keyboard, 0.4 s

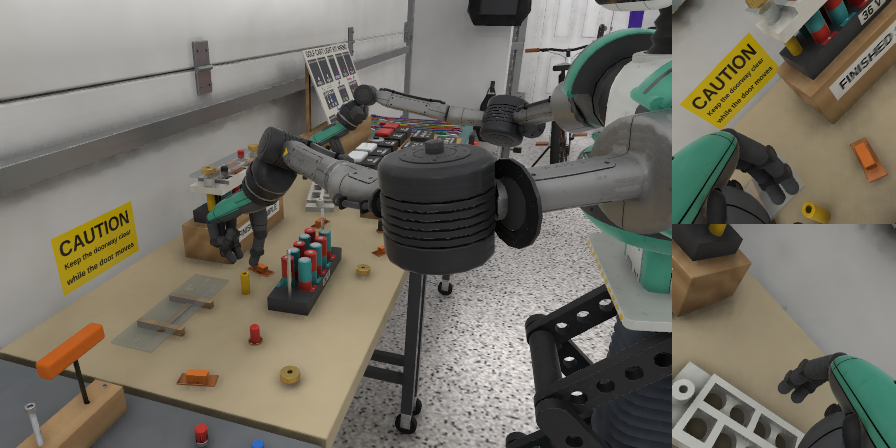R -31 383 1252, 0 100 0, -100 0 6, 78, tips 15 0 125, 24 93 126, 6 93 125, -10 40 66, -21 40 59. L -151 374 760, 0 100 0, 86 0 -51, 22, tips 15 -28 125, 24 -65 125, 6 -65 125, -10 -40 66, -21 -39 60. Base. Camera 1298, 0 38 92, 100 0 0

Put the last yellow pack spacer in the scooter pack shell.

R> f1 w2 L> x1
